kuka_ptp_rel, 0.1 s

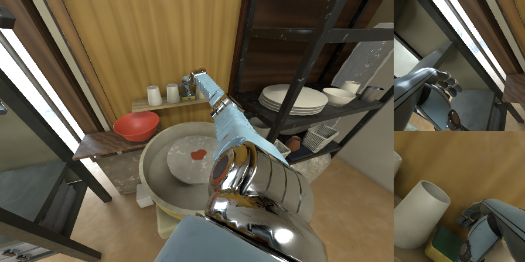R joints 32 71 8 42 45 -42 8, 520 -799 243, 14 -14 -98, 70 -69 20, 108, tips 16 27 126, 25 151 127, 7 151 127, -11 152 122, -28 154 105. L joints 126 31 -88 76 -99 75 -105, 600 -101 453, 0 0 -100, -100 0 0, 108, tips 16 -23 126, 25 -155 127, 6 -155 127, -11 -156 122, -28 -156 103. Torso joints 456. Camera 70 -77 580, 36 -70 -62, -89 -46 0

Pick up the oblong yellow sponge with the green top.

R: PTP_REL {A1 0.09, A2 -0.68, A3 -0.24, A4 -0.80, A5 -0.73, A6 0.95, A7 0.47}
R: GRIP(104.3)
R: SET_thumb({thumb_x 0.0, thumb_y 2.0, thumb_z 1.0})
R: SET_index({index_x 0.0, index_y -1.0, index_z 1.0})
R: SET_middle({middle_x 0.0, middle_y -1.0, middle_z 1.1})
